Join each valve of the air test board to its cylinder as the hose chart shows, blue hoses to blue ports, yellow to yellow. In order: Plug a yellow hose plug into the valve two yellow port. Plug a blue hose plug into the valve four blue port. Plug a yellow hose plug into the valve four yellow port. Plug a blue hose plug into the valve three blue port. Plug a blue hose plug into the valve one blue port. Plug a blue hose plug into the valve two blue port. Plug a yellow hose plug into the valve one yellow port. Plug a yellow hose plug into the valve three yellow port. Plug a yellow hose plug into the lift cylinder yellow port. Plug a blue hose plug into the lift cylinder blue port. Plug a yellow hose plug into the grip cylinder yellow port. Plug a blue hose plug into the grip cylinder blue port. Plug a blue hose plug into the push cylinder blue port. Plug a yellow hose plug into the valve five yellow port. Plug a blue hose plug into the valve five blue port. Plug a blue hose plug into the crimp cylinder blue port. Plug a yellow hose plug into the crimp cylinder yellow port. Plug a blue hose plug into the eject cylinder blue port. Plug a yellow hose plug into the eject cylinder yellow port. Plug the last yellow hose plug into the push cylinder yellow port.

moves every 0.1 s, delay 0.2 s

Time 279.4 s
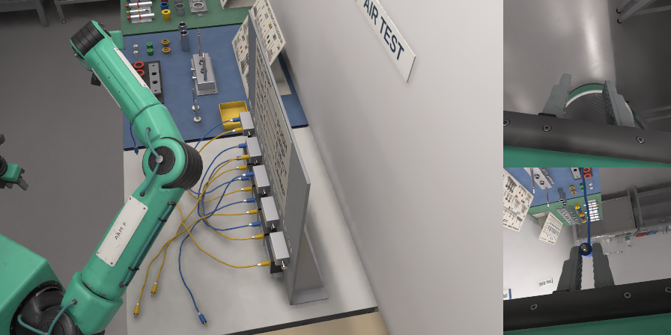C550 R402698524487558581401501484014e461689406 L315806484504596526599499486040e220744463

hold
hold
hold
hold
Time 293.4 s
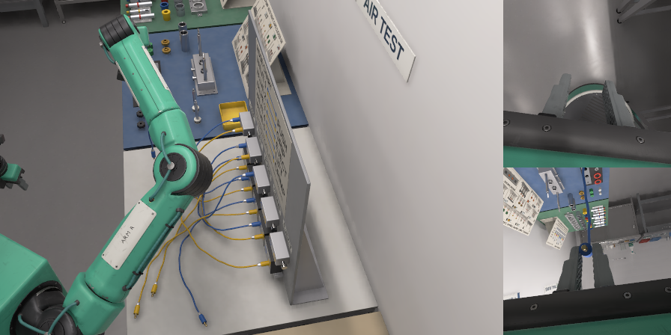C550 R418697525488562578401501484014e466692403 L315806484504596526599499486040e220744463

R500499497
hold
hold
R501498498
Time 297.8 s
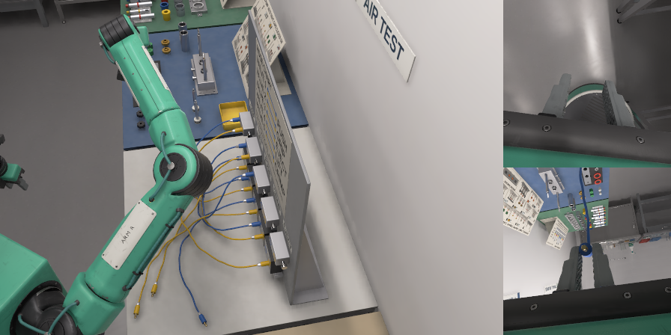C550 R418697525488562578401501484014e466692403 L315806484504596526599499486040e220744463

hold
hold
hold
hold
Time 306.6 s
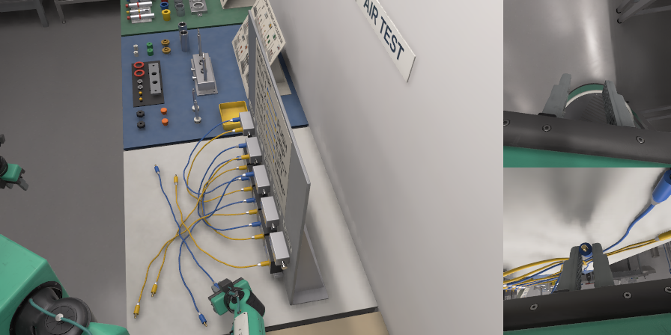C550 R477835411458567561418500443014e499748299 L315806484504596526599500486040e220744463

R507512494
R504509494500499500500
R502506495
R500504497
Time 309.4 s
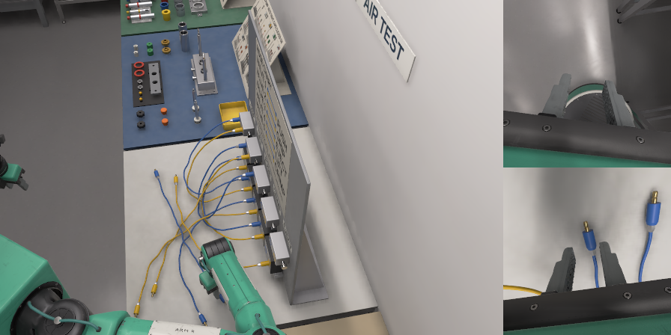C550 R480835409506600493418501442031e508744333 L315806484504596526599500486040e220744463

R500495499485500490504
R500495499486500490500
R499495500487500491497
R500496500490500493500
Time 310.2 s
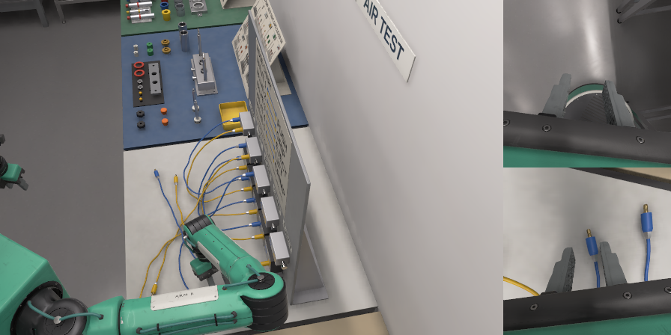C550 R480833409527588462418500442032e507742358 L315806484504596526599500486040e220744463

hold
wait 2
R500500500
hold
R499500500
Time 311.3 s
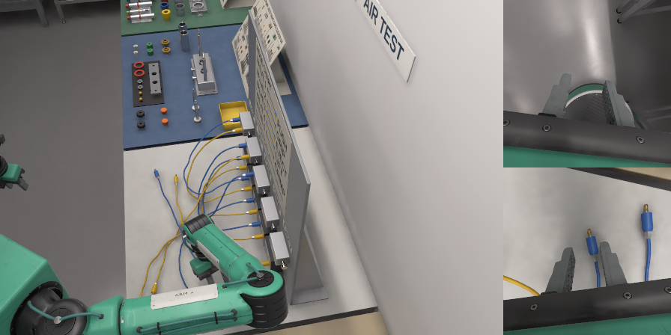C550 R480833409528588462418500442032e507742359 L315806484504596526599500486040e220744463

R499514492500497500500
R500515494501497500495
R500514497
R500512498
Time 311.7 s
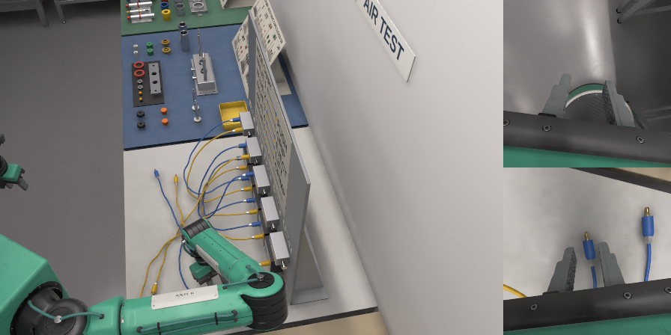C550 R480837407529588462421500439026e507745358 L315806484504596526599500486040e220744463

R500509499
R501507499
hold
hold
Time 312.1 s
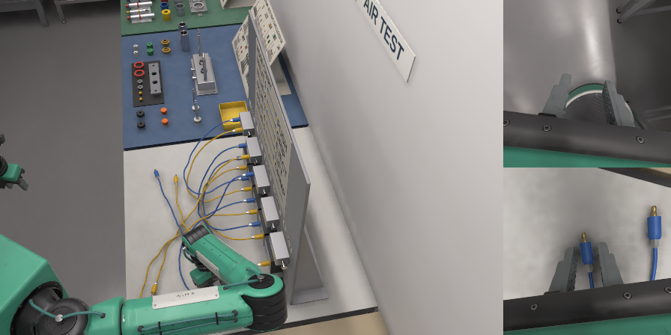C550 R480842407529588463421501438026e507747359 L315806484504596526599500486040e220744463

R500501499500500500474
hold
hold
hold
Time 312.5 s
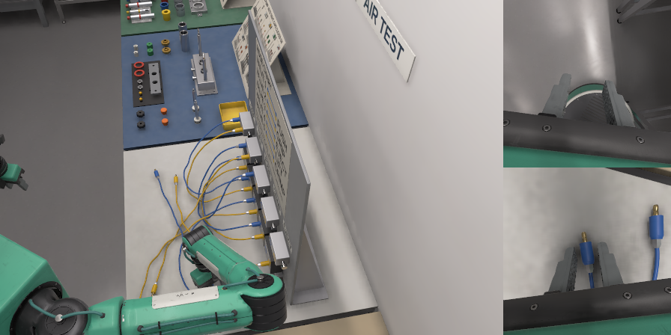C550 R480842406529588463421500438014e507747359 L315806484504596526599499486040e220744463

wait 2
R500497500
R500491501500499500500
R499484504500494500500
R498480506500489499500
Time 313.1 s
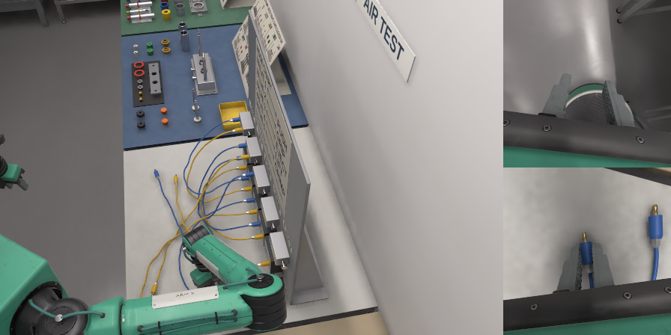C550 R480842407529588463421500438013e507746359 L315806484504596526599500486040e220744463

R499479509500486499500
R501481512499484499500
R503484514499483499500
R504487514499483498500e498490509
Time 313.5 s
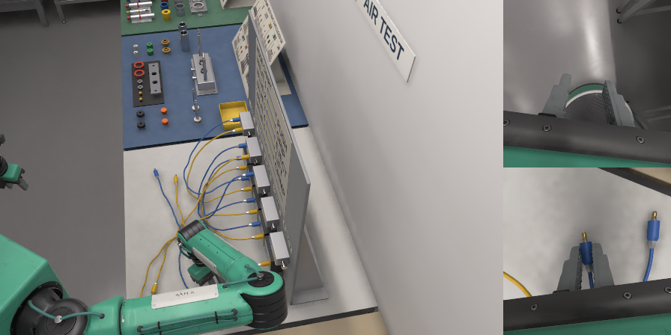C550 R480834410535588468432501426013e507742360 L315806484504596526599500486040e220744463

R504490515500483498500
R505491516500483499500
R506493515500483499500
R507495514500484499500
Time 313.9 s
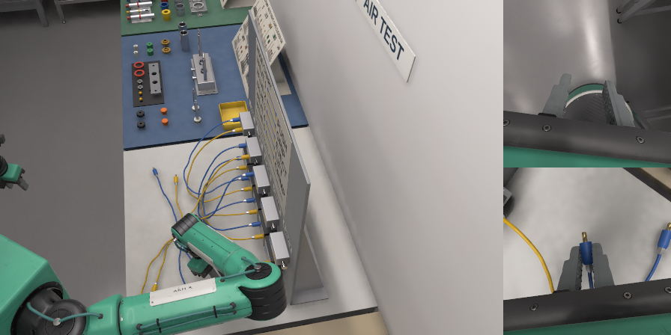C550 R481829417544587477453501412013e506739363 L315806484504596526599500486040e220745463

R508496514500483499500
R509496515500483499500
R509497516500483498500e501505498
R509497516500483498500
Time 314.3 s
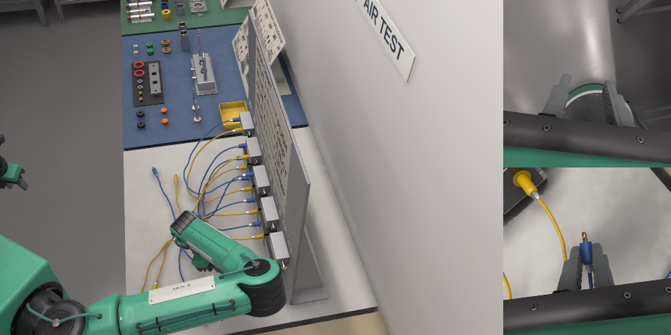C550 R484827423550586488475501403013e506737363 L315806484504596526599500486040e220745463

R511499516500483499500
R512501517500483499500
R515502517500483499500
R518502517500484499500
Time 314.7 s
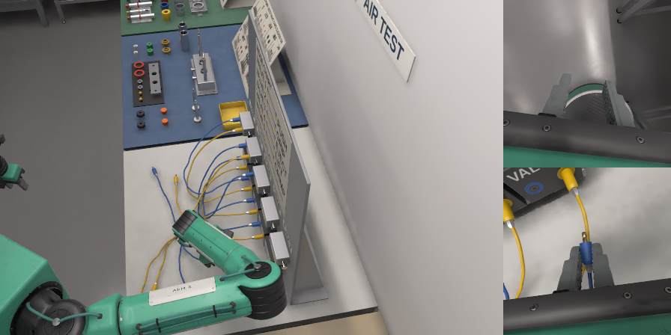C550 R488827430553585500500501400013e506738362 L315806484504596526599500486040e220744463

R521502513500489499500
R522503510
R521503507500498500500
R518502505
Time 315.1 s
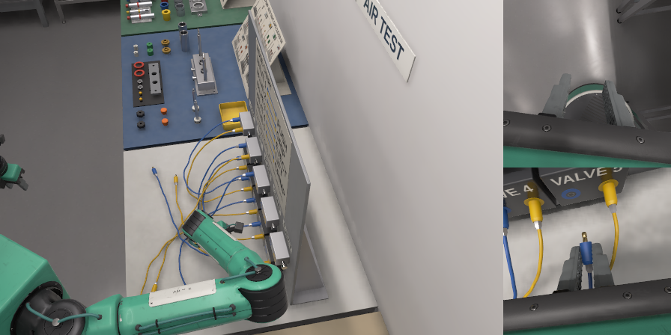C550 R496828437553584510519500402013e507738360 L315806484504596526599500486040e220744463

R513501502
R508500501
R505500500
hold
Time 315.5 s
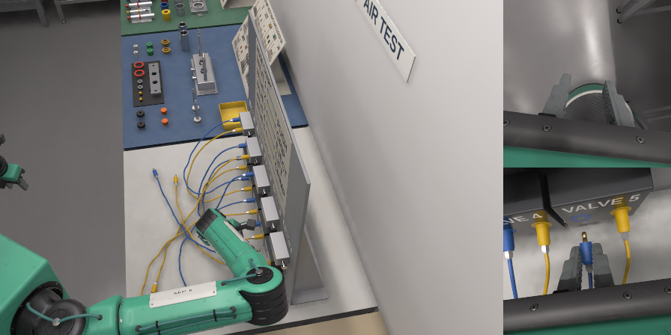C550 R503829439552585510520500402013e507739359 L315806484504596526599500486040e220744463

hold
hold
R501498500
R503498501
R504498501
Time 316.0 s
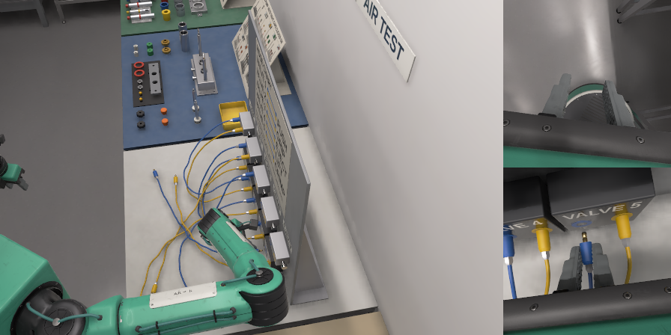C550 R504830440553584510520500402013e507739358 L315806484504596526599500486040e220744463

R504499500
R504499500500500499500
R504499500
R505500500
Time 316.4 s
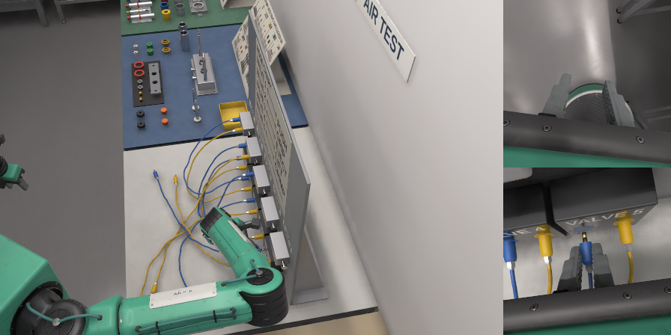C550 R506829440553584511520500402013e507739358 L315806484504596526599500486040e220744463

R505500499e501505497
R504499499
hold
hold
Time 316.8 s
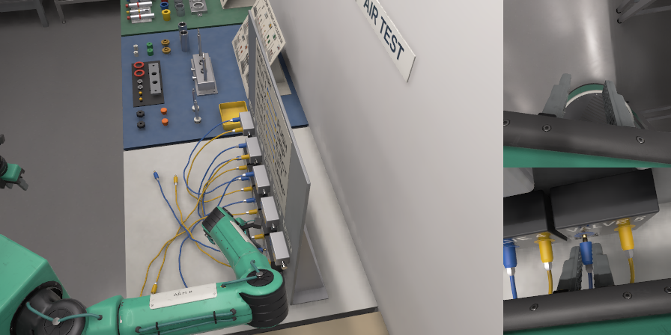C550 R507829441553584510520500402013e507740358 L315806484504596526599499486040e220744463

hold
R504499500
R506499500
R508499500
R509499500
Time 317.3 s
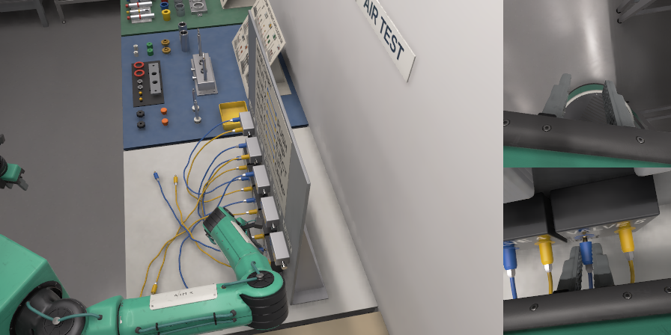C550 R508829441553584510520500402013e507740357 L315806484504596526599499486040e220744463

R510498501
R511498501
hold
hold
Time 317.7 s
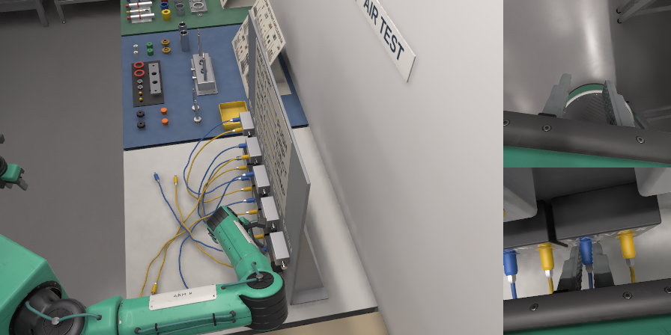C550 R509829441552585510520500402013e507740357 L314806484504596526599499486040e220744463

R505499500
R502499499
R500499498
R497499498
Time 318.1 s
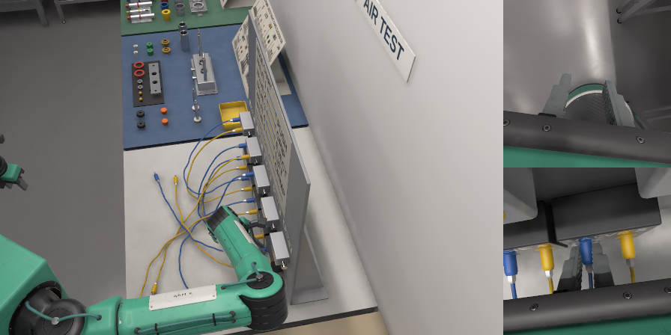C550 R509829441552585510520500402013e507740357 L315806484504596526599499486040e220744463

hold
R497499498
hold
hold
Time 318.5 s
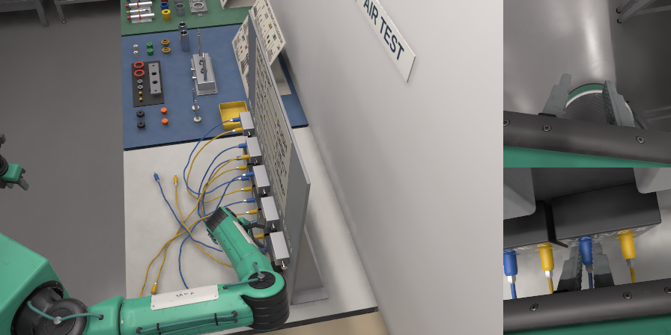C550 R509830441553584511520500402013e507740357 L315806484504596526599500486040e220744463

R497499498500500501515
hold
hold
R499499499
hold
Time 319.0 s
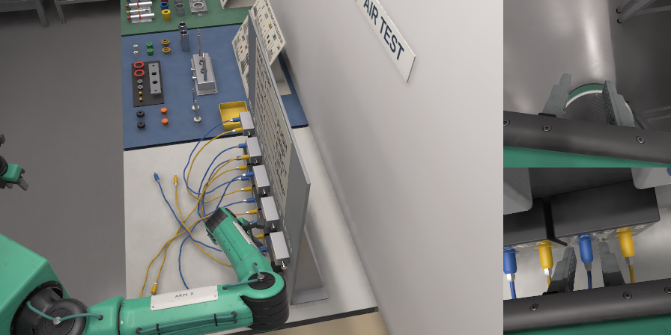C550 R509829441553584511520500402028e507740357 L315806484504596526599500486040e220744463

hold
R496493499
R490485498
R483476498
R477472498
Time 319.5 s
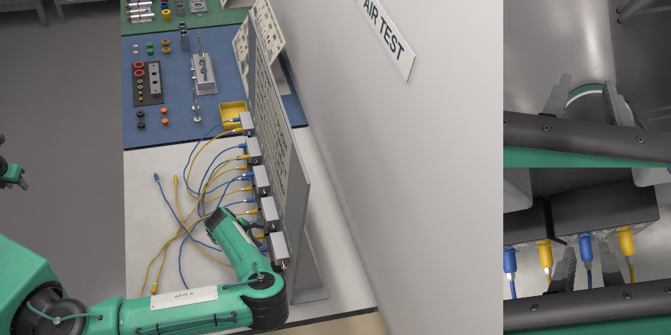C550 R508828441553584511520500402028e507739356 L315806484504596526599500486040e220744463

R470470500500499500500
R466471503500497500500e497485511
R463471508499492500500
R462472512499488500500
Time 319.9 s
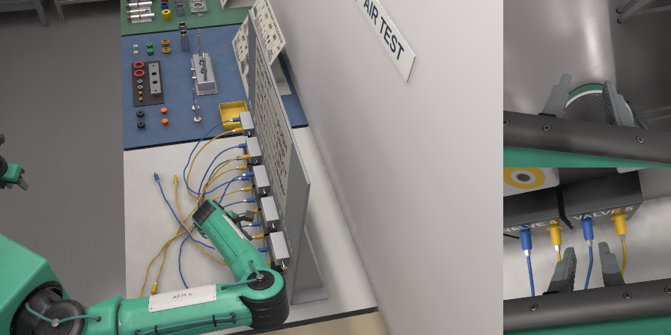C550 R497817440552584512521501402028e507734357 L315806484504596526599500486040e220744463

R462476515499486500500
R462479518499484500500
R462481521499483501500
R463483522499482501500e492488521
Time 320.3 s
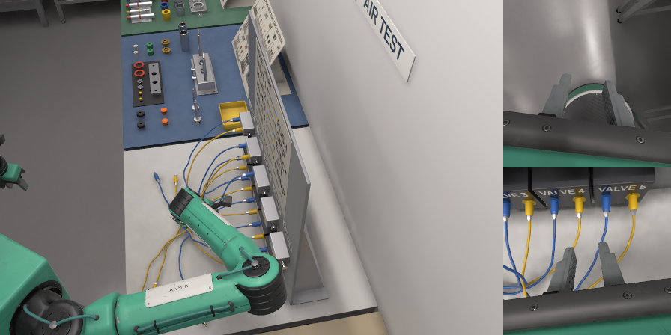C550 R482806446550584519537499407028e505729364 L315806484504596526599500486040e220744463

R466487522499482501500
R467490523500482501500
R469493523500482501500
R470495523499482501504e491494523
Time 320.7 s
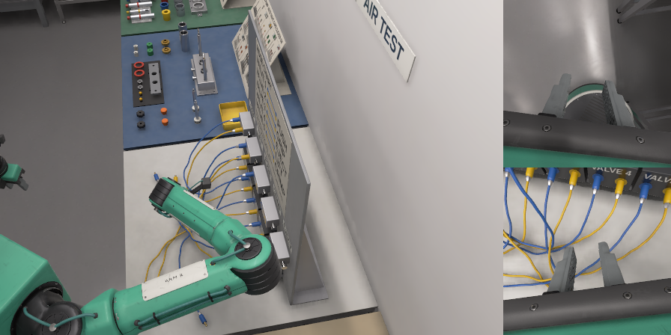C550 R466800455543585530560498420028e501725373 L315806484504596526599500486040e220745463

R471496524499483501500
R471496526500482501500
R472499526500482500497
R474500527500482500500
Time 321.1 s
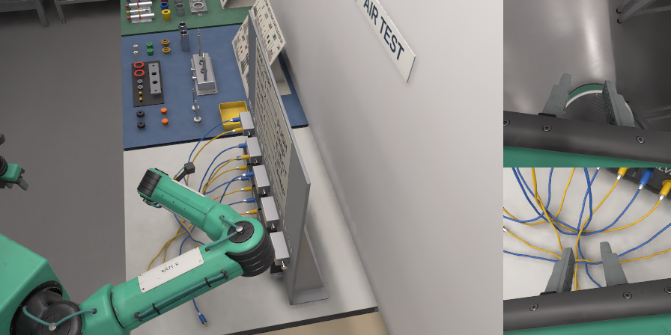C550 R453798465533586539578498438032e497723382 L315806484504596526599499486040e220744463

R475502527499482501500
R475502528499482501500
R476503528500483501500e488502521
R476505530500482501500
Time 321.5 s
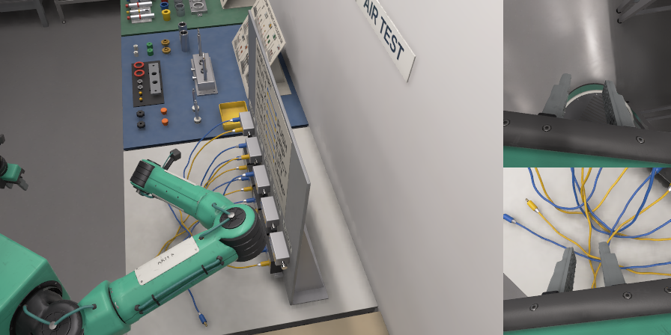C550 R442799477521587545592498460029e493724391 L315806484504596526599499486040e220744463

R476507531500482501505
R477508530500482501500
R478510531499482501497
R480512533499482500500
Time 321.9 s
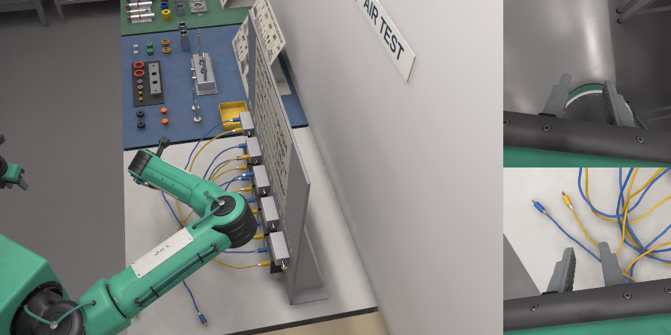C550 R432801490509587548599498485034e487726400 L315806484504596526599499486040e220744463

R481516534500483500500
R481520535500484501500
R484525534500485501500
R487529533500487501500
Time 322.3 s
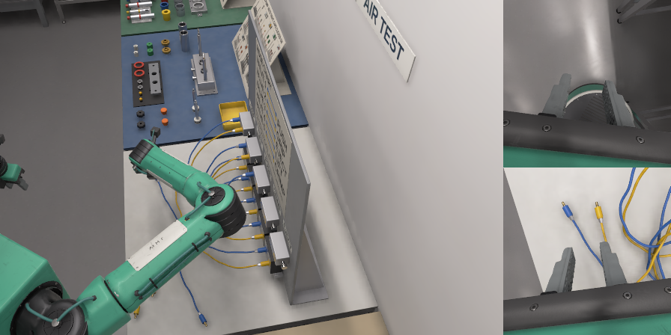C550 R423808504496588547599499510032e480733410 L315806484504596526599499486040e220744463

R489532528500492500500
R491532524501496500500
R493530517
R497526511
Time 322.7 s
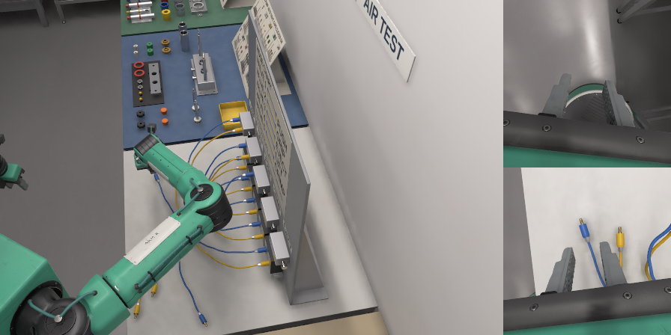C550 R417820518488589545597500526032e471744420 L315806484504596526599500486040e220744463

R499520505500500500500e490512507
R501514501
hold
R500502498
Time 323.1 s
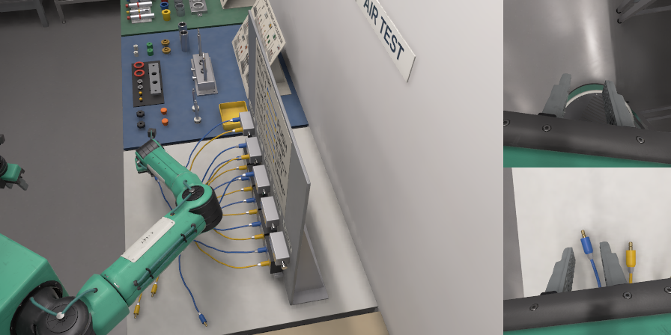C550 R415830523488588545596500527032e467750423 L315806484504596526599499486040e220744463

R500499498
hold
hold
hold
hold
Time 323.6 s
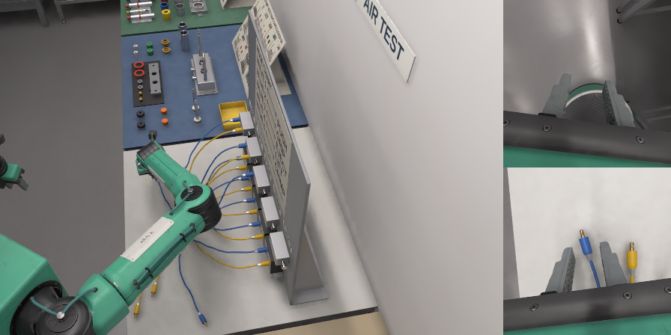C550 R416832522488588545596500527032e467750423 L315806484504596526599499486040e220744463

R501498498
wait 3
R498505502500497500503
R496511504501495500497
R495516503501494501500
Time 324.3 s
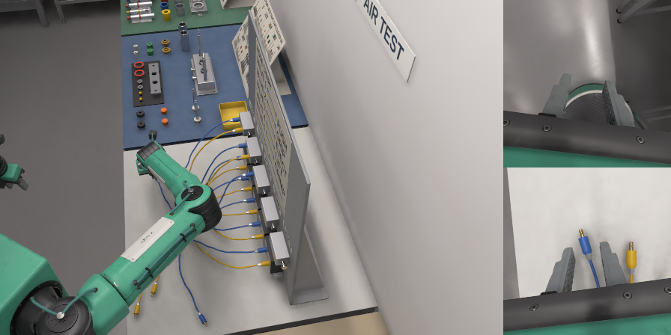C550 R415832523487588545596500528035e467751423 L315806484504596526599499486040e220744463

R496517501500494501500
R498515500
R499512500
R500509499
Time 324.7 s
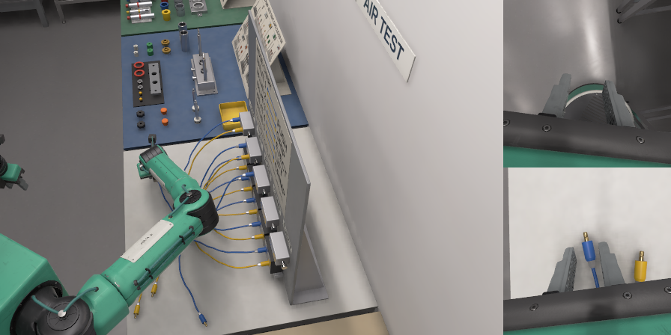C550 R414839524483588544594501535029e465757424 L315806484504596526599499486040e220744463

R500506499501500500503
R501502499
R501500498500500500494
R500499498
